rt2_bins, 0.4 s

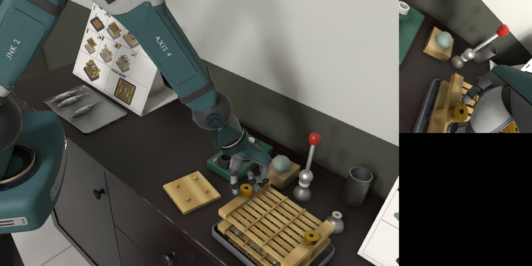R 548 -6 966, -11 -14 -98, 98 17 -13, 23, tips 15 21 124, 15 73 126, 6 44 74. Base. Camera 343 -625 1597, 12 79 -60, 99 -15 1

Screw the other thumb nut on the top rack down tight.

0 127 129 128 78 118 208 195 128 128 128 128 128 128 128 128 128 128 128 128
